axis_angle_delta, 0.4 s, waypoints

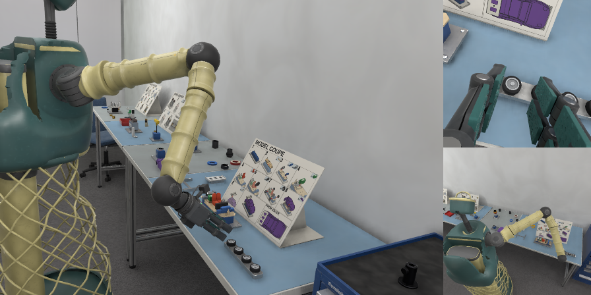R 238 -902 932, 74 -21 -64, -27 -96 0, 38. Base. Camera -467 -1650 1472, 65 71 -26, 74 -67 6

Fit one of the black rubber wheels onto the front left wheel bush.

position: 1.8 -0.3 -3.0; rotation: -0.28 -0.96 -0.02 26.6
base: 0.0 0.0 0.0
